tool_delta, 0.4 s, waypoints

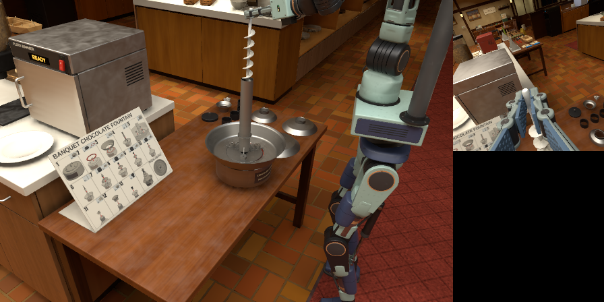R 85 277 1248, -67 30 68, 71 0 70, 8. Base. Camera 923, 1 54 84, 100 -1 0

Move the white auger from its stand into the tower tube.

R490500503500500500492
